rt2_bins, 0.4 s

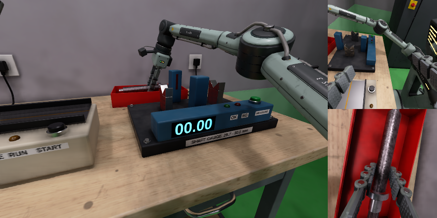R 787 -190 36, 33 24 -91, 94 -12 31, 29. L 430 120 265, -16 -93 -32, -92 2 40, 116. Camera 157 -32 175, 88 -31 -36, -33 -94 0

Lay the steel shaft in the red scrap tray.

0 128 128 106 128 128 128 255 128 128 128 128 128 128 0
